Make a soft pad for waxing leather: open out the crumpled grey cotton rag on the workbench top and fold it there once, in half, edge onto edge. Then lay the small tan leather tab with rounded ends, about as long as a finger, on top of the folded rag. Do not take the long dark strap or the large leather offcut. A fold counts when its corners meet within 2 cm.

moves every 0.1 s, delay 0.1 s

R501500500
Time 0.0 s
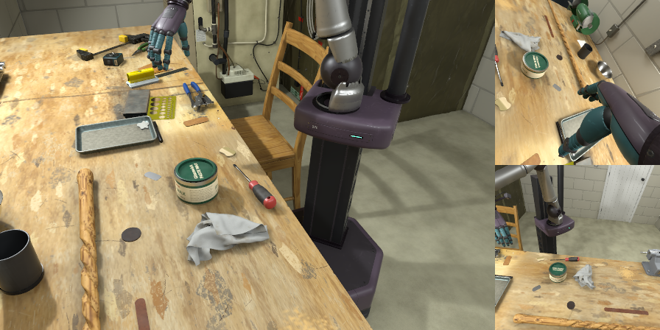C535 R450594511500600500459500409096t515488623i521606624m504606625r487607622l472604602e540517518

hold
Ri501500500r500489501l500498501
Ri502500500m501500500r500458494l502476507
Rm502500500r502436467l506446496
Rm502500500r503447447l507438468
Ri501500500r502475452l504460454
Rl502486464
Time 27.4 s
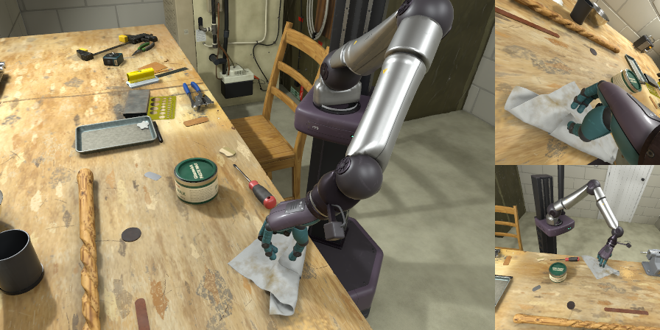C535 R520649384500600501403500524023t515528625i524565625m506566625r490540566l479539560e585548443

hold
hold
hold
hold
R501500502t500506500i500495500m500495500
R502500503
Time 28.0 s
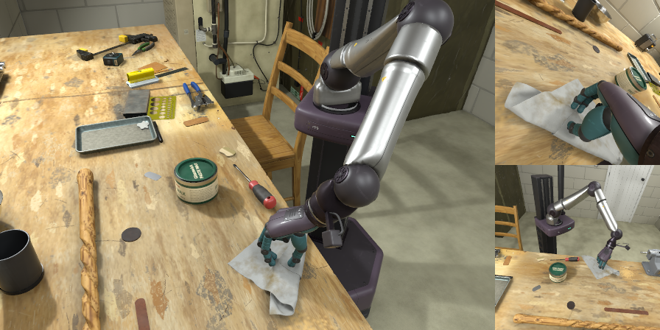C535 R520653384500600501403500524023t515528625i524565625m506566625r490540566l479539560e586550441

Rt500506500i500494500m500495500
Rt500505500i500494500m500495500
Rt500505500i500494500m500495500
Rt500505500i500494500m500495500
Rt500505500i500494500m500495500
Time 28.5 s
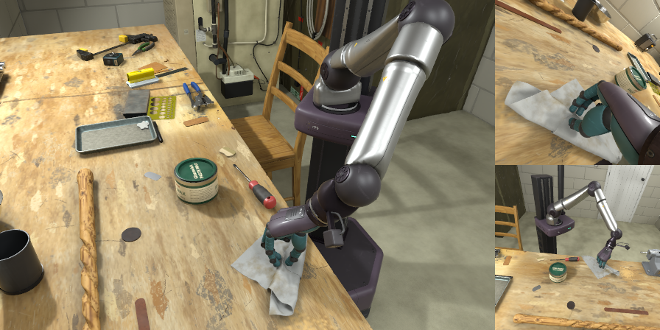C535 R520653384500600500403500524007t515536625i524557626m506558625r490540566l479539560e586550442

Rt500506500i500494500m500495500
Rt500506500i499493499m500495500
Rt500508499i499493498m500494499
Rt500506499m500493499
Rt500507498i499497499m500497499
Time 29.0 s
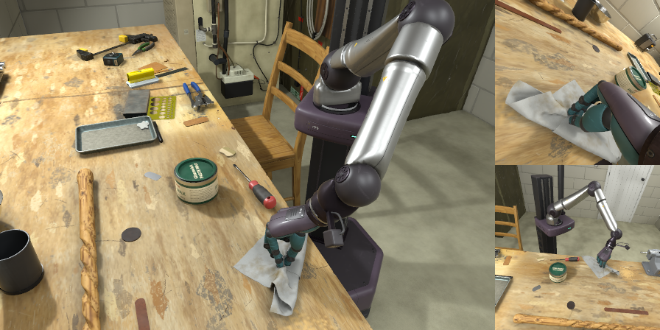C535 R520653384500600501403500524000t515538626i524551626m507553626r490540566l479539560e586550442

Rt501515496i498494498m499494497r500500499l500500499
Rt502522493i497491497m499491495r500500497l501500497
Rt503525491i496490496m499489494
Ri496490496r500500497
Rr500500497l501500497
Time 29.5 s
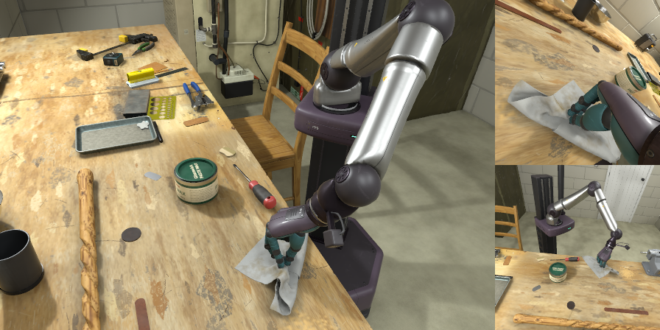C535 R520653384500600501403500524000t514539626i525549625m508552627r490540564l479539557e586550442

hold
Rr500500497
Rt502521493i497492497m497491495r500500499
Rt501510496i499500499m498498497r500500502l500500501
Rt501498498i500508501m498506499r500501504l500500502
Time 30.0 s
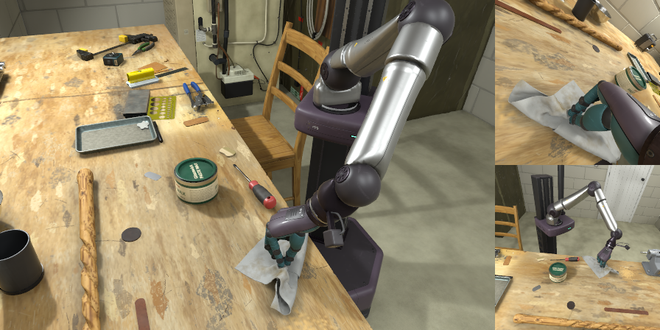C535 R520653384500600501403500524000t514539626i524549625m508552626r490540560l479539554e586550442

Rt501494498i500512501m499509499r500500504l500501504
Rt502493499i500514501m499509500r500500502l500500503
Ri500510498m499505500r500500502l500500503
Rt500497500i500504499r500500502
Ri500500499
